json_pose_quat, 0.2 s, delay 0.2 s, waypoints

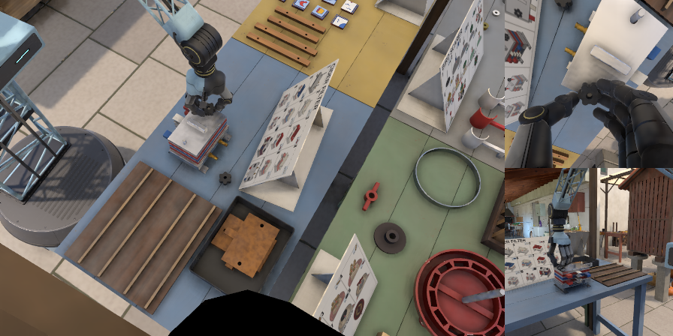R 694 323 140, 0 1 -100, -93 -37 0, 33, tips 0 -29 176, 30 21 177, 0 27 178, -30 20 177. Base. Camera 1105 -265 1222, -16 38 -91, 89 45 3
{"arm": {"position": [0.694, 0.323, 0.140], "rotation": [0.003, -0.826, 0.563, 0.003], "gripper": 0.033, "thumb": [0.000, -0.029, 0.176], "index": [0.030, 0.021, 0.177], "middle": [0.000, 0.027, 0.178], "ring": [-0.030, 0.020, 0.177]}, "base": [0.000, 0.000, 0.000]}

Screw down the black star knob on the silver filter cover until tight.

{"arm": {"position": [0.696, 0.316, 0.144], "rotation": [0.001, -0.824, 0.567, 0.001], "gripper": 0.023, "middle": [0.000, 0.028, 0.178]}, "base": [0.000, 0.000, -0.001]}
